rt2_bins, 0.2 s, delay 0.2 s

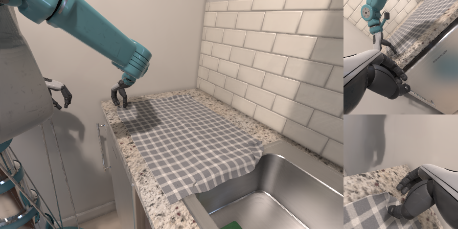R 505 -126 930, -1 -4 -100, 29 96 -4, 40, tips 15 19 124, 21 74 125, 4 75 125. L 308 31 976, 12 -13 -98, -66 73 -18, 10, tips 15 -34 124, 21 -59 125, 4 -60 125. Camera -243 -619 1324, 85 25 -46, 30 -95 5

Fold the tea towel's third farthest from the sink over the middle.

0 128 128 127 128 128 128 151 128 130 128 128 126 128 128 126 128 128 128 128 128 128 128 229 128 128 128 128 128 128 128 128 128
